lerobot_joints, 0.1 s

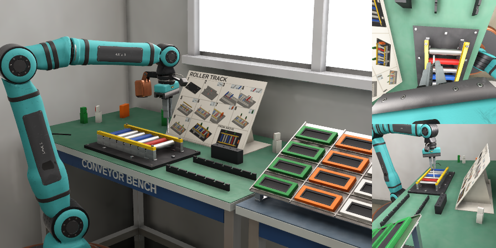R joints 0 -18 114 0 83 -123, 477 1 981, 1 -1 -100, -84 -55 0, 9. Base. Camera -496 -1936 1508, 46 85 -25, 88 -48 -1
{"j1.pos": -0.3, "j2.pos": -17.7, "j3.pos": 114.0, "j4.pos": -0.3, "j5.pos": 83.1, "j6.pos": -122.8, "grip.pos": 8, "forward.pos": 0.0, "left.pos": 0.0, "turn_left.pos": 0.0}

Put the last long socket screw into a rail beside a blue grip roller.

{"j1.pos": -10.7, "j2.pos": -22.1, "j3.pos": 117.1, "j4.pos": 0.0, "j5.pos": 84.8, "j6.pos": -139.4, "grip.pos": 0, "forward.pos": -0.1, "left.pos": 0.0, "turn_left.pos": 0.0}
